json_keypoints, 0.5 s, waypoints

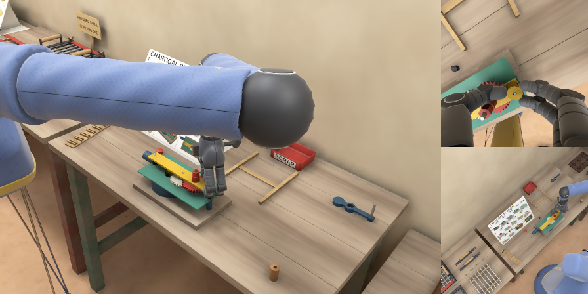R 561 -352 99, 0 0 -100, -41 -91 0, 20, tips 0 -24 158, 15 18 161, -15 19 160. Base. Camera -59 -1086 889, 55 62 -56, 76 -65 4
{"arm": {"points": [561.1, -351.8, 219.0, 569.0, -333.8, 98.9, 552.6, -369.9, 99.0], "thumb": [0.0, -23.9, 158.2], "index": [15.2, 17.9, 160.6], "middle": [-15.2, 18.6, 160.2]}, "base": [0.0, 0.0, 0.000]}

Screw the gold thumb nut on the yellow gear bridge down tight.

{"arm": {"points": [561.0, -351.4, 219.0, 568.9, -344.0, 99.0, 553.1, -359.4, 99.1], "thumb": [0.0, -18.8, 156.9], "index": [15.2, 12.6, 158.3], "middle": [-15.2, 15.4, 158.1]}}
